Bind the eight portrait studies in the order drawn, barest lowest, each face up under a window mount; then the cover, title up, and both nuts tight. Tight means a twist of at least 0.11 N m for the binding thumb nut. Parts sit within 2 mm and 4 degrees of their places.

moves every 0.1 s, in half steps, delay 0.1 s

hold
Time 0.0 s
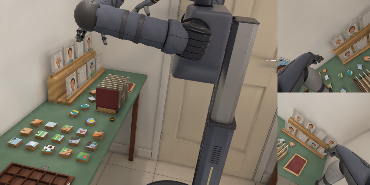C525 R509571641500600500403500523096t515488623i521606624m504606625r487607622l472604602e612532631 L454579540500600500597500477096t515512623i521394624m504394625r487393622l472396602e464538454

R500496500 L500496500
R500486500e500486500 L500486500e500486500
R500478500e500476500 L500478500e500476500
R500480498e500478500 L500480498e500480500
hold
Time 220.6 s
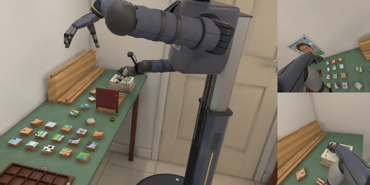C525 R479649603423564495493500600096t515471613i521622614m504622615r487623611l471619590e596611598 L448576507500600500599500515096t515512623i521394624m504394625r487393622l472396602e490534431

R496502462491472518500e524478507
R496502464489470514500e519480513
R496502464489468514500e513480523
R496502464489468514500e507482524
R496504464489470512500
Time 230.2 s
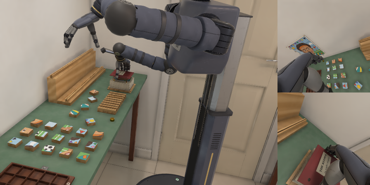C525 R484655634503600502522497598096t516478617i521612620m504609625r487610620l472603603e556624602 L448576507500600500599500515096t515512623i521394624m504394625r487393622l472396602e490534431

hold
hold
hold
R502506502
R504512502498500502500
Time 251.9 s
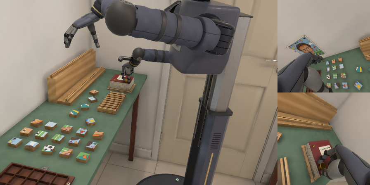C525 R494657618500600500454500589002t505533625i526555624m507545570r490542562l479540556e585610612 L449576507500600500599500515096t515512623i521394624m504394625r487393622l472396602e490534431

Rt509505498i496498498
Rt509506498i494498498
Rt509507498i494497498
Rt508507498i494496498
Rt507508498
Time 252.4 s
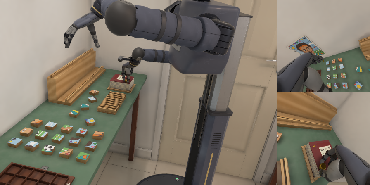C525 R493657619500600500454500589007t513530625i519559624m507545570r490542562l479540556e585611612 L448576507500600500599500515096t515512623i521394624m504394625r487393622l472396602e490534431

Rt505508498
Rt502498500i499503501
Rt501495500i499506501
Rt499495500
Rt494497500i505503500
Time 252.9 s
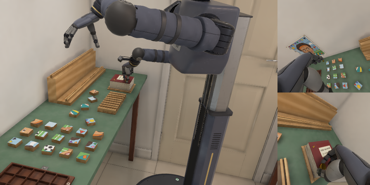C525 R493657619500600501454500589012t518527625i515564625m507545570r490542562l479540556e585610612 L448576507500600500599500515096t515512623i521394624m504394625r487393622l472396602e490534431

Rt488501500i511499500
Rt485505500i514495500
Rt489508499i510493499
Rt496508500i503493499
Rt504509499i497492498
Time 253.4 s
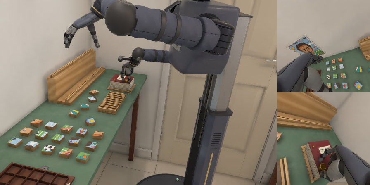C525 R493657619500600500454500589007t502531625i530559625m507545570r490542562l479540556e585610612 L448576507500600500599500515096t515512623i521394624m504394625r487393622l472396602e490534431

Rt507510499i495492498
Rt508507499
Ri497497499
Rt507506499i496498499
Rt508506499i495498499
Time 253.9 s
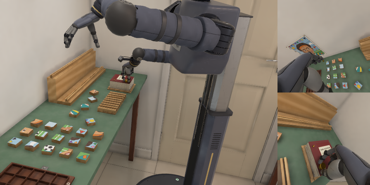C525 R494657619500600500454500589002t505532625i526554624m507545570r490542562l479540556e585610612 L449576507500600500599500515096t515512623i521394624m504394625r487393622l472396602e490534431

Rt509506498i495498498
Rt510506498i495498498
Rt509507497i495497498
Rt508508498i495496499
Rt506508498
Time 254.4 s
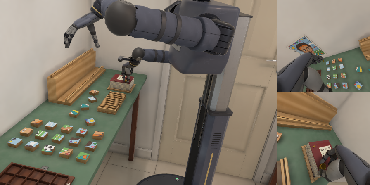C525 R493657619500600500454500589007t514530624i519559624m507545570r490542562l479540556e585611612 L448576507500600500599500515096t515512623i521394624m504394625r487393622l472396602e490534431

Rt503499500i498502500
Rt501496500i499505500
Rt500495500i499506500
Rt496496500i502504500
Rt490499500i509500500
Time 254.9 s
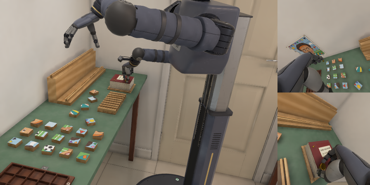C525 R494657619500600501454500589014t518526625i515565625m507545570r490542562l479540556e585610612 L449576507500600500599500515096t515512623i521394624m504394625r487393622l472396602e490534431

Rt485504500i513496500
Rt486507500i512493500
Rt494508500i506493500
Rt501508500i499492499
Rt506509499i495491498
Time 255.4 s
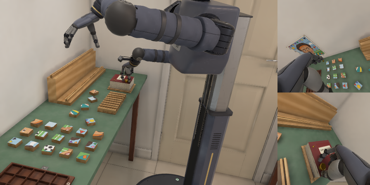C525 R494657619500600500454500589005t501531625i530558625m507545570r490542562l479540556e585610612 L448576507500600500599500515096t515512623i521394624m504394625r487393622l472396602e490534431

Rt508508499
Rt508507499i497497499
Rt508506499i497498499
Rt508506499i496498499
Rt509506498i495498498
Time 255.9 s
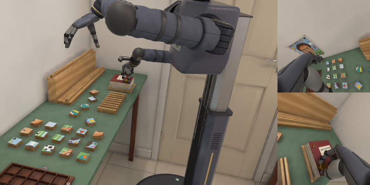C525 R494657618500600500454500589003t505532625i526555624m507545570r490542562l479540556e585610612 L449576507500600500599500515096t515512623i521394624m504394625r487393622l472396602e490534431

Rt510506498i495498498
Rt509507498i494497498
Rt508507497i495496498
Rt507508497
Rt503500499i498502500
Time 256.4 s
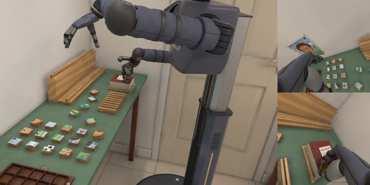C525 R493657619500600500454500589007t516530624i517559624m507545570r490542562l479540556e585611612 L448576507500600500599500515096t515512623i521394624m504394625r487393622l472396602e490534431

Rt501497500i499504500
Rt500495500i499506500
Rt498496500i500505500
Rt492498500i506502500
Rt487502500i512498500
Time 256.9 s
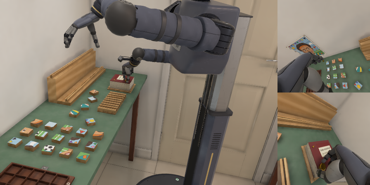C525 R494657619500600501454500589014t517526624i516565624m507545570r490542562l479540556e585610612 L449576507500600500599500515096t515512623i521394624m504394625r487393622l472396602e490534431

Rt485506500i513494500
Rt491507500i509493500
Rt498508500i502493500
Rt504509500i496492499
Rt507510499i494491498
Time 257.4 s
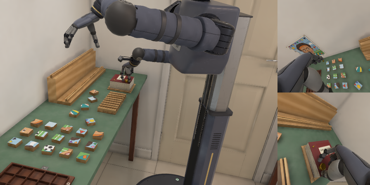C525 R494657619500600500454500589005t502532625i530557625m507545570r490542562l479540556e585610612 L449576507500600500599500515096t515512623i521394624m504394625r487393622l472396602e490534431

Rt508507499i496495498
Ri497498499
Rt508506499i497498499
Rt509506499i496498499
Rt509506498i495498498
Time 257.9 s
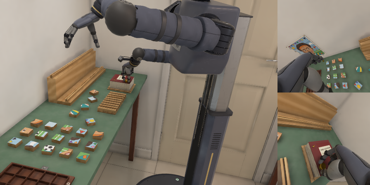C525 R494657618500600500454500589004t506532625i525555624m507545570r490542562l479540556e585610612 L449576507500600500599500515096t515512623i521394624m504394625r487393622l472396602e490534431

Rt510507498i495498498
Rt509507497i495497498
Rt508508498i496496499
Rt506508498
Rt502499500i498503500
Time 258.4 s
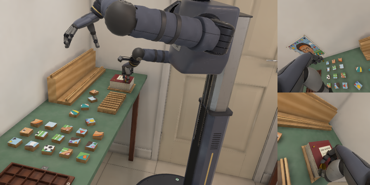C525 R493657619500600500454500589007t517530625i517560625m507545570r490542562l479540556e585611612 L448576507500600500599500515096t515512623i521394624m504394625r487393622l472396602e490534431

Rt500495500i498506500
hold
Rt495496500i503503500
Rt489500500i510499500
Rt486505500i514496500
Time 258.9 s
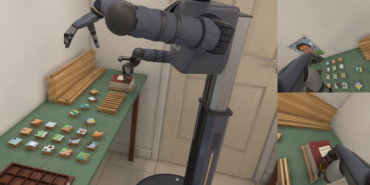C525 R493657619500600501454500589015t515526625i517565625m507545570r490542562l479540556e585610612 L449576507500600500599500515096t515512623i521394624m504394625r487393622l472396602e490534431

Rt488507500i512494500
Rt495508499i505493499
Rt502509499i498492498
Rt506510499i494491498
Rt508508500
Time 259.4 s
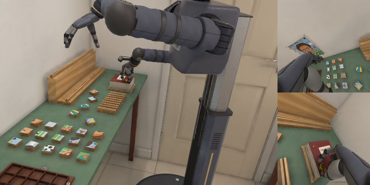C525 R494657619500600500454500589003t503532625i529555623m507545570r490542562l479540556e585610612 L449576507500600500599500515096t515512623i521394624m504394625r487393622l472396602e490534431

Rt507507499i497497499
Rt507506499i497498499
Rt508506499i496498499
Rt509506498i495498499
Rt510506498i495498499
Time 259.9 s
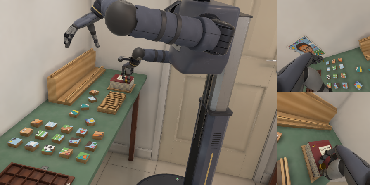C525 R494657618500600500454500589004t506531625i524556624m507545570r490542562l479540556e585610612 L449576507500600500599500515096t515512623i521394624m504394625r487393622l472396602e490534431

Rt510507497i495497498
Rt508508498i495496498
Rt506508498
Rt502500500i497502500
Rt501497500i499505501
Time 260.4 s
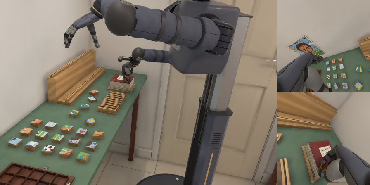C525 R493657619500600500454500589007t518530625i516559624m507545570r490542562l479540556e585611612 L448576507500600500599500515096t515512623i521394624m504394625r487393622l472396602e490534431

Rt500495500i499506501
Rt497496500i501504500
Rt491499500i507501500
Rt486503500i512497500
Rt486506500i513494500
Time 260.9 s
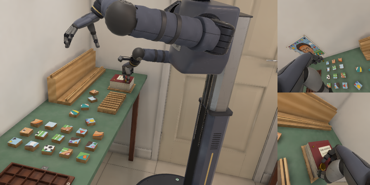C525 R493657619500600501454500589014t512526625i520565625m507545570r490542562l479540556e585610612 L449576507500600500599500515096t515512623i521394624m504394625r487393622l472396602e490534431

Rt492507499i508493499
Rt500508499i501493498
Rt506509499i496492498
Rt507510499i495492498
Rt507507499i496496499
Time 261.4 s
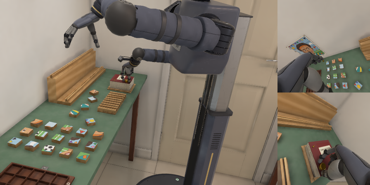C525 R494657619500600500454500589002t503532625i527554623m507545570r490542562l479540556e585610612 L449576507500600500599500515096t515512623i521394624m504394625r487393622l472396602e490534431

Rt507506499
Rt508506499i496498499
Rt509506499i496498499
Rt510506498i495498498
Rt510507498i495497498
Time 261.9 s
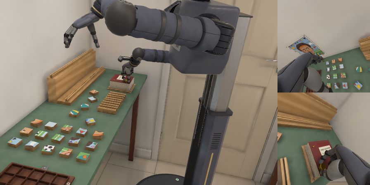C525 R493657618500600500454500589005t508531625i523557624m507545570r490542562l479540556e585610612 L448576507500600500599500515096t515512623i521394624m504394625r487393622l472396602e490534431

Rt509508497i495496498
Rt507508498i496495499
hold
R502500500t502498500i498503500
Rt501495500i499506500
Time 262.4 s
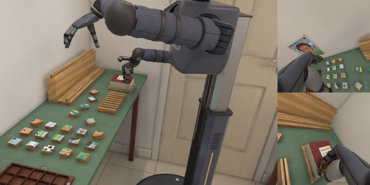C525 R493657619500600501454500589007t518530625i516560625m507545570r490542562l479540556e585611612 L448576507500600500599500515096t515512623i521394624m504394625r487393622l472396602e490534431

Rt499495500
Rt494497500i505503500
Rt488501500i511499500
Rt485506500i513495500
Rt489508500i510493500
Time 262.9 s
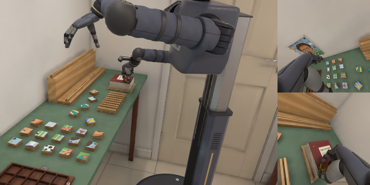C525 R494657619500600500454500589013t509526625i524564625m507545570r490542562l479540556e585610612 L448576507500600500599500515096t515512623i521394624m504394625r487393622l472396602e490534431

Rt496508499i503493499
Rt503509499i497492498
Rt507510499i495492498
Rt508507500
Rt507506499i497497499
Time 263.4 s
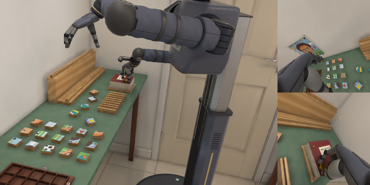C525 R494657618500600500454500589002t504533625i527554624m507545570r490542562l479540556e585610612 L449576507500600500599500515096t515512623i521394624m504394625r487393622l472396602e490534431

Rt508506499i497498499
Rt508506498i495498498
Rt509506498i495498498
Rt510506498i495498499
Rt509507498i495497499
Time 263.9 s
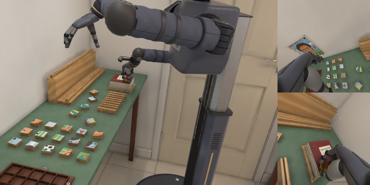C525 R493657618500600500454500589006t509530625i522557624m507545570r490542562l479540556e585611612 L448576507500600500599500515096t515512623i521394624m504394625r487393622l472396602e490534431

Rt508508498i495496499
Rt506508498
Rt502499500i498502500
Rt501496500i499505500
Rt500495500i499506500
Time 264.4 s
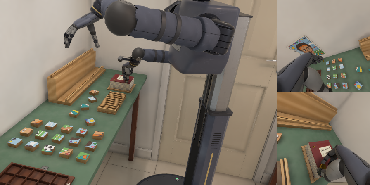C525 R493657619500600501454500589008t518530625i516561625m507545570r490542562l479540556e585611612 L448576507500600500599500515096t515512623i521394624m504394625r487393622l472396602e490534431

Rt496496500i503504500
Rt490499500i509501500
Rt485504500i513496500
Rt486507500i512494500
Rt493508499i505493499
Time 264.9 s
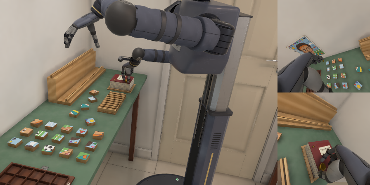C525 R493657619500600500454500589011t506528625i527563625m507545570r490542562l479540556e585610612 L448576507500600500599500515096t515512623i521394624m504394625r487393622l472396602e490534431

Rt501508499i499492499
Rt506510499i495491498
Rt508508500
Ri497497499
Rt508506499i497498499
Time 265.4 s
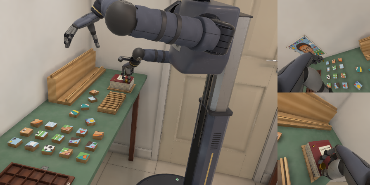C525 R494657619500600500454500589002t504533625i527554624m507545570r490542562l479540556e585610612 L449576507500600500599500515096t515512623i521394624m504394625r487393622l472396602e490534431

Rt508506498i496498498
Rt509506498i495498498
Rt510506498i495498499
Rt510507498i495497499
Rt509508498i495496499
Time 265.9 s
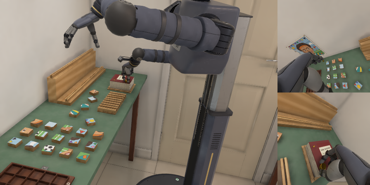C525 R493657618500600500454500589007t513530625i520558625m507545570r490542562l479540556e585611612 L448576507500600500599500515096t515512623i521394624m504394625r487393622l472396602e490534431

hold
Rt503500500i497502500
Rt501497500i498504500
Rt501495500i499506500
Rt498496499i500504499
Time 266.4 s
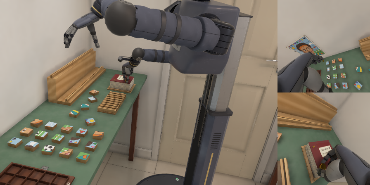C525 R493657619500600501454500589011t518528625i515563625m507545570r490542562l479540556e585610612 L448576507500600500599500515096t515512623i521394624m504394625r487393622l472396602e490534431

Rt492498500i506502500
Rt487502500i512498500
Rt486506500i514494500
Rt491508500i509493500
Rt498508499i502493499
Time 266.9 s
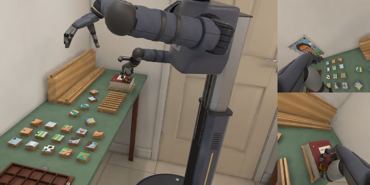C525 R494657619500600500454500589008t502530625i530560625m507545570r490542562l479540556e585610612 L448576507500600500599500515096t515512623i521394624m504394625r487393622l472396602e490534431

Rt504509499i496492498
Rt507510499i494492498
Rt508507499i496495499
Ri497497499
Rt508506499i497498499
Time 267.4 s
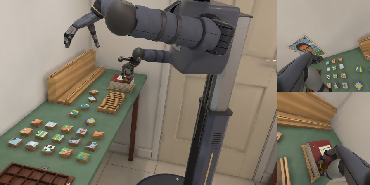C525 R494657618500600500454500589002t505532625i526554624m507545570r490542562l479540556e585610612 L449576507500600500599500515096t515512623i521394624m504394625r487393622l472396602e490534431

Rt508506499i496498499
Rt509506498i495498498
Rt510507498i495498498
Rt510507497i495497498
Ri496496499
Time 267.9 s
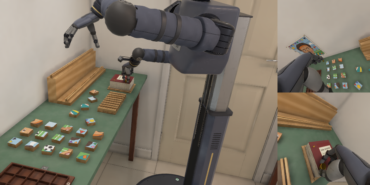C525 R493657619500600500454500589007t514530625i519559624m507545570r490542562l479540556e585611612 L448576507500600500599500515096t515512623i521394624m504394625r487393622l472396602e490534431

Rt505508498
Rt501498500i497503500
R502500500t500495500i498506500
hold
Rt495497500i504504500
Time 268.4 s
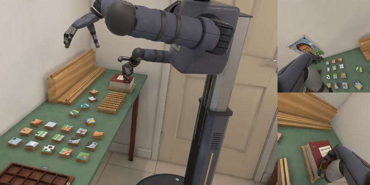C525 R493657619500600501454500589013t517527624i515564625m507545570r490542562l479540556e585610612 L448576507500600500599500515096t515512623i521394624m504394625r487393622l472396602e490534431

Rt489500500i510500500
Rt485505500i513496500
Rt487507500i511493500
Rt495508500i504493500
Rt503508500i498492499
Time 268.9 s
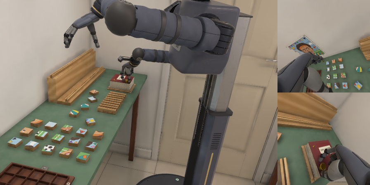C525 R494657619500600500454500589006t501531625i530559625m507545570r490542562l479540556e585610612 L448576507500600500599500515096t515512623i521394624m504394625r487393622l472396602e490534431

Rt507510499i495491498
Rt508507499i496494498
Rt507506499
Rt508506499i497498499
Rt508506499i496498499
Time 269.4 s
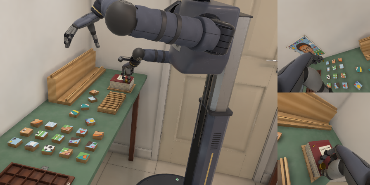C525 R494657619500600500454500589003t505532625i526555624m507545570r490542562l479540556e585610612 L449576507500600500599500515096t515512623i521394624m504394625r487393622l472396602e490534431

Rt509506498i495498498
Rt510506498i495498498
Rt510507498i495497498
Rt509508498i495496499
Rt507508498
